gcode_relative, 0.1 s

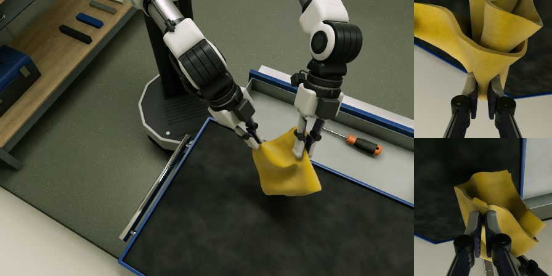R 786 46 1141, 37 38 -85, -55 82 13, 4. L 847 131 1158, 48 -31 -82, 20 95 -25, 9. Camera 1087 -117 1766, -47 9 -88, 28 96 -5

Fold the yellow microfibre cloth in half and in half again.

T1 G91 G1 X-0.5 Y-0.6 Z-1.6 A0.0 B0.0 C0.0 S0.0
T2 G91 G1 X-0.1 Y-0.5 Z-2.0 A0.0 B0.0 C0.0 S5.4
